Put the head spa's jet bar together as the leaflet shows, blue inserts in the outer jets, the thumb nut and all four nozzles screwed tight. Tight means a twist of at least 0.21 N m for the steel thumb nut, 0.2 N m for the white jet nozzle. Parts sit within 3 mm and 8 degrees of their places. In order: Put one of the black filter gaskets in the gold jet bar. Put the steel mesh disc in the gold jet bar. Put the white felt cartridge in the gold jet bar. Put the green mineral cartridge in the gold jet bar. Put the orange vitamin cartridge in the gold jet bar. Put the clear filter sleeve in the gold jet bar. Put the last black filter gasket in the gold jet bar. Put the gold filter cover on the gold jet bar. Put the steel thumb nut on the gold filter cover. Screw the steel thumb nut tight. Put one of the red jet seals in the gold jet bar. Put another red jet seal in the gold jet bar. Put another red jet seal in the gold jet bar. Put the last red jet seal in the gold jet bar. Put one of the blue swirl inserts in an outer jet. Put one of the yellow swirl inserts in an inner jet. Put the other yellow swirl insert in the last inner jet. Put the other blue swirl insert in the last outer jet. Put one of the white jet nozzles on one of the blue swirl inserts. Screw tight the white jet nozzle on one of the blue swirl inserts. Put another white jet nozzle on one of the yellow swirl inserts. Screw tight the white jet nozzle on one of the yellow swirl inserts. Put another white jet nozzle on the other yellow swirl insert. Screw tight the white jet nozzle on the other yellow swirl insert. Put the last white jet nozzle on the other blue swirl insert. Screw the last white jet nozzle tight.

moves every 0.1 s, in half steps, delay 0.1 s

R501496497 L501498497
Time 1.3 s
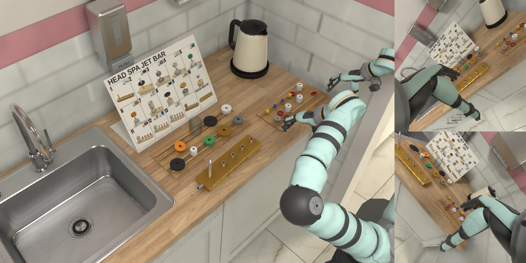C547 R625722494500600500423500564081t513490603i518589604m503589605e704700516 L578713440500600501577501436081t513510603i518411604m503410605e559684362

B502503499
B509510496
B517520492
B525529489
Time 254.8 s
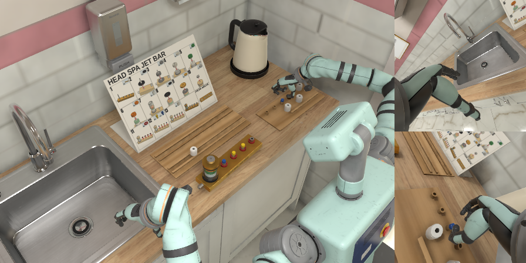C547 R589769546499600499409500542016t514519591i514560592m506536562e676726505 L466713365499600500593501462081t513510603i518411604m503410605e509715302

hold
hold
hold
hold
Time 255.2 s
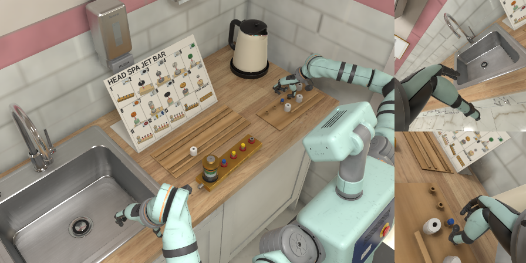C547 R590770547499600499410500543016t514519591i514560592m506536562e677727505 L466713365499600500593501462081t513510603i518411604m503410605e509715302

hold
R499498498
hold
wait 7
R500512496
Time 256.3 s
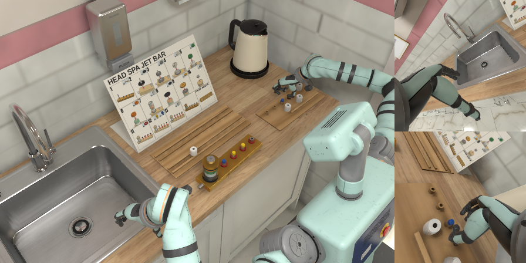C547 R589771547499600499410500543016t514519591i514560592m506536562e676727505 L466713365499600500593501462081t513510603i518411604m503410605e509715302

R497526495
R497528495
R500526496t501503500i500497500
R501514497t501505500i500495500
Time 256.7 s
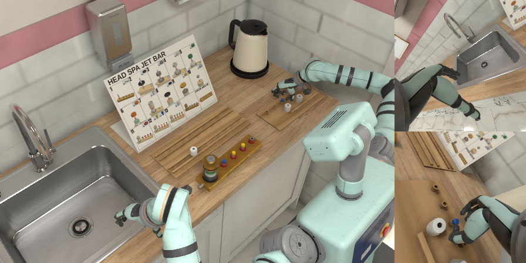C547 R589775547499600499410500543016t514519591i514560592m506536562e676729506 L466713365499600500593501462081t513510603i518411604m503410605e509715302

R502502499
R503498501i501495500
Rt500502500i501495500
Ri501495500
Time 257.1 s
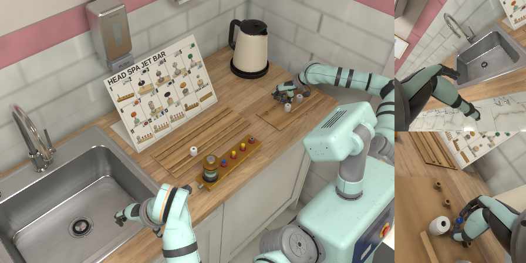C547 R589778547499600499410500543009t515524591i514555592m506536562e676730506 L466713365499600500593501462081t513510603i518411604m503410605e509715302

Rt500502500i500495500
Rt500503500i500495500
Rt500502500i500497500
R502496499t500501499i500498499
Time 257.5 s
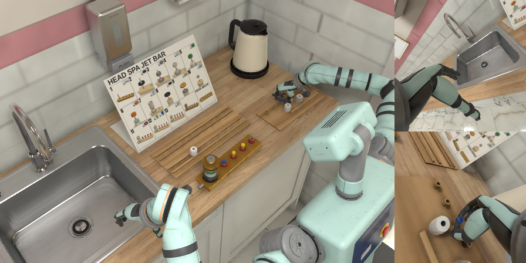C547 R589778547499600499410500543004t514526591i515549592m506536562e676730506 L466713365499600500593501462081t513510603i518411604m503410605e509715302

R502488499t500504497i501495496m500500498
R502478499t501507496i502493495m500500497
R501472497
R497470495t501507497i501493497m500500497
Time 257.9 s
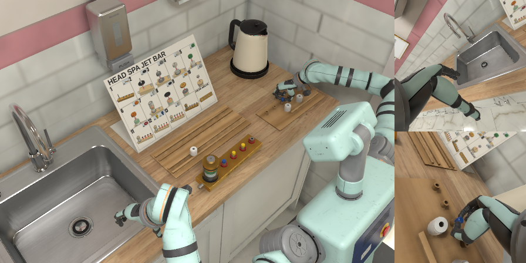C547 R589776547499600499410500543003t514526590i516548591m506536560e676729506 L466713365499600500593501462081t513510603i518411604m503410605e509715302

R485474477500494500500m500500497
R470478455500488500500t501507498
R460480433500484500500m500500497
R452480419500480500500
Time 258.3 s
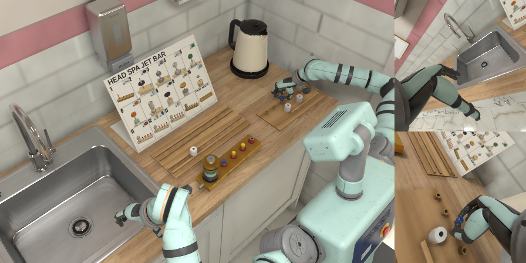C547 R585771542500600499408500538003t514527590i515548591m506536557e675728506 L466713365499600500593501462081t513510603i518411604m503410605e509715302

R449484414500478500500
R449486414500478500500m500501498
R447486415498478501500
R447488418498478501500
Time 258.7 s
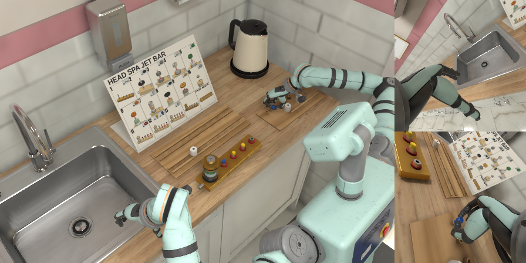C547 R574767524500600500403500524003t515527590i515548591m506537555e669729509 L466713365499600500593501462081t513510603i518411604m503410605e509715302

R447488418498478501500
R447486415498478501500
R452486419500478500500
R456488426500480500500
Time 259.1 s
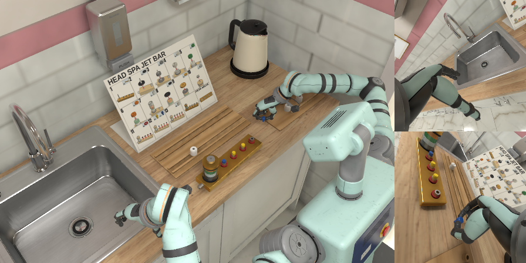C547 R562765505500600499400500507003t515527590i515548591m506537553e657732513 L466713365499600500593501462081t513510603i518411604m503410605e509715302

R465492442498482501500
R474494455499486503500
R482496469499492503500
R488502479
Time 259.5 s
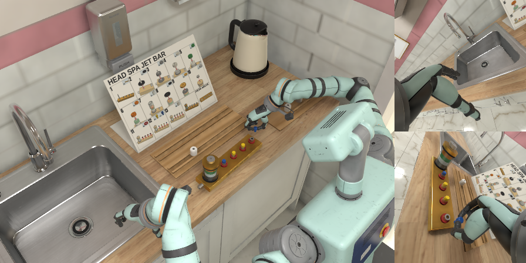C547 R553764492500600500400500493003t515527590i515548591m506537553e645733514 L466713365499600500593501462081t513510603i518411604m503410605e509715302

R496512489
R500516496
R502510499
hold
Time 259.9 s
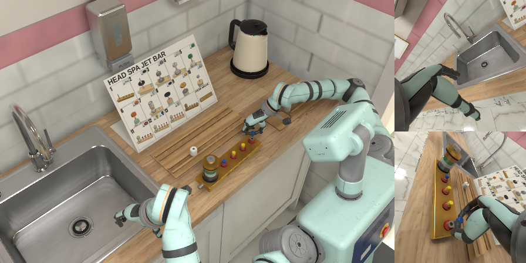C547 R551766489500600499400500492003t515527590i515548591m506537553e643735514 L466713365499600500593501462081t513510603i518411604m503410605e509715302

hold
R503496501
hold
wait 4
R500506500
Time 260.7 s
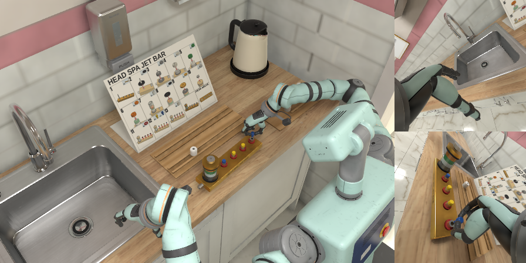C547 R551767489500600499400500492003t515527590i515548591m506537553e643735514 L466713365499600500593501462081t513510603i518411604m503410605e509715302

R499514498
R500516500
R503514501
hold
